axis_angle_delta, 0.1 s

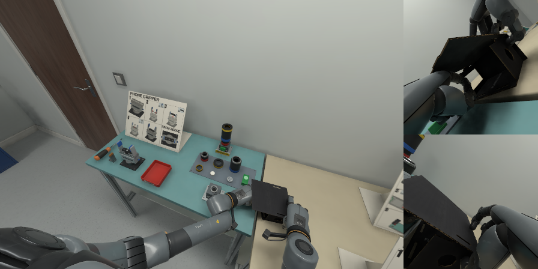R 494 -221 65, 45 -10 -89, 87 -18 46, 33, tips 18 13 110, 27 80 111, 6 44 75, -13 40 67. L 547 -95 3, 42 -42 -80, -55 58 -60, 0, tips 35 -77 95, 30 -110 121, 6 -40 65, -13 -37 59. Base. Camera 129 27 729, 71 24 -66, 32 -95 0

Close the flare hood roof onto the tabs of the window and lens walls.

right position: 0.0 0.0 -0.3; rotation: -0.22 0.98 -0.04 0.5; gripper: 3.2; thumb: 0.0 0.0 0.0; index: 0.0 -0.2 0.1; middle: 0.0 0.0 0.0; ring: 0.0 0.0 0.1
left position: 0.3 0.0 -0.1; rotation: 0.71 0.65 0.27 0.1; thumb: 0.1 0.0 0.0; index: 0.0 0.0 0.0; middle: 0.0 0.0 0.0; ring: 0.0 0.0 0.0
base: 0.0 0.0 0.0
